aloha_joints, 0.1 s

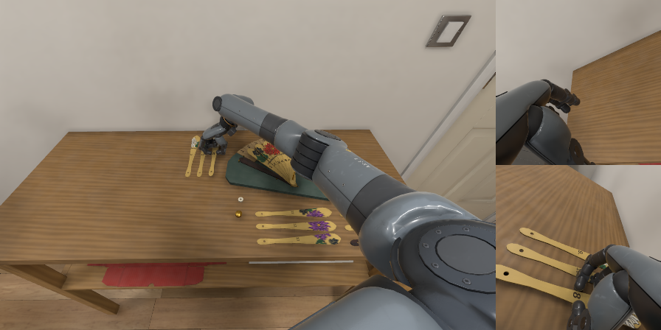R joints 62 30 -47 42 90 -60 -40, 727 -175 1, -11 5 -99, 63 78 -3, 5, tips 17 30 107, 25 59 108, 6 44 66, -13 41 59. L joints 24 61 7 129 60 -103 37, 516 319 295, 0 0 -100, -100 0 0, 96, tips 17 13 122, 29 -106 123, 6 -107 125, -18 -107 121. Torso joints 632. Base. Head -25 46. Camera 123 -34 568, 63 -29 -72, -42 -91 0
[0.427, 1.059, 0.117, 2.247, 1.045, -1.793, 0.641, 1.00, 0.017, 0.013, 0.122, 0.029, -0.106, 0.123, 0.006, -0.107, 0.125, -0.018, -0.107, 0.121, 1.083, 0.531, -0.828, 0.726, 1.574, -1.051, -0.704, 0.05, 0.017, 0.030, 0.107, 0.025, 0.059, 0.108, 0.006, 0.044, 0.066, -0.013, 0.041, 0.059, 0.632, 0.000, 0.000, 0.000, -0.438, 0.802]

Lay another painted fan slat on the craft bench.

[0.427, 1.059, 0.117, 2.247, 1.045, -1.793, 0.640, 1.00, 0.017, 0.013, 0.122, 0.029, -0.106, 0.123, 0.006, -0.107, 0.125, -0.018, -0.107, 0.121, 1.092, 0.517, -0.825, 0.696, 1.580, -1.057, -0.728, 0.01, 0.018, 0.033, 0.106, 0.025, 0.057, 0.107, 0.006, 0.044, 0.067, -0.013, 0.041, 0.059, 0.632, 0.000, 0.000, 0.000, -0.437, 0.802]
